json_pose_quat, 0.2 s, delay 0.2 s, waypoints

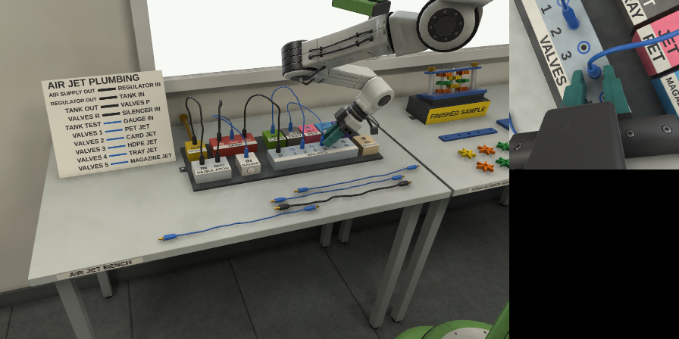R 663 -90 64, 39 50 -77, 79 -61 1, 24. Base. Camera -57 862 755, 62 -54 -57, -65 -76 2
{"arm": {"position": [0.663, -0.090, 0.064], "rotation": [0.146, -0.844, -0.416, -0.306], "gripper": 0.024}, "base": [0.000, 0.000, 0.000]}

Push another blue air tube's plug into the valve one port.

{"arm": {"position": [0.650, -0.106, 0.074], "rotation": [0.150, -0.843, -0.416, -0.308], "gripper": 0.020}}
